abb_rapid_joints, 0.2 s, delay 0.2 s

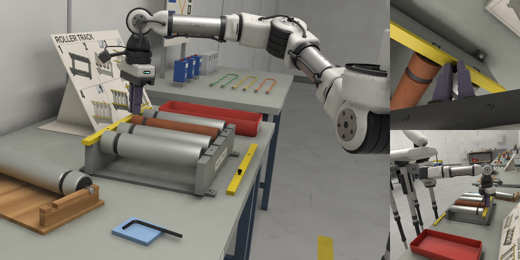R joints 60 111 -95 80 -69 89 153, 792 -186 101, 1 -1 -100, 73 -68 1, 9. Torso joints 528. Base. Camera 353 880 377, 24 -93 -27, -96 -27 9
MoveAbsJ [59.9,111.3,-94.7,80.4,-68.9,88.8,152.6], vmax, fine, tool0;
g_MoveTo 8.8;
Set_torso [528.0];
Set_base [0.0,0.0,0.0];

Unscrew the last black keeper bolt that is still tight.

MoveAbsJ [60.2,110.0,-93.0,80.7,-70.3,89.8,134.7], vmax, fine, tool0;
g_MoveTo 0.0;
